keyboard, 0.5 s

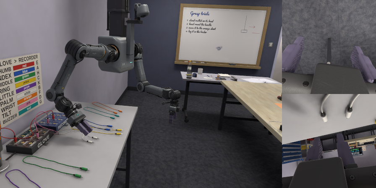R -273 568 1110, 72 65 -25, 33 0 95, 31. L 290 690 1618, 0 100 0, -41 0 -91, 94. Base. Camera 1436, 1 29 96, 100 -5 0

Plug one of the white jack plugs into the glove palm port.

R> d6 f17 s3 k2 e1 l4
